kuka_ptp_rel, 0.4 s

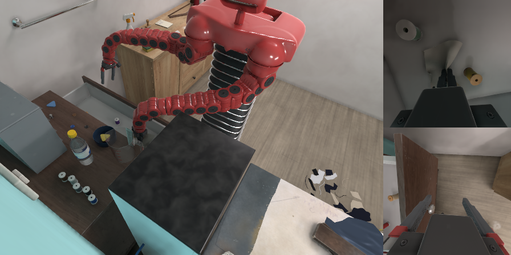R joints 110 33 -21 -4 -161 24 -164, 289 -763 98, 26 -7 -96, -97 -2 -26, 80. L joints -26 26 -13 1 0 -26 52, 518 -291 16, 0 -12 -99, 0 -99 12, 3. Torso joints 583. Camera 1044 313 1102, -57 -29 -77, -53 84 7

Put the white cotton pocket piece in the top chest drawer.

L: PTP_REL {A1 -0.19, A2 0.01, A3 0.12, A4 -0.03, A5 0.03, A6 0.02, A7 -0.06}
L: GRIP(23.6)
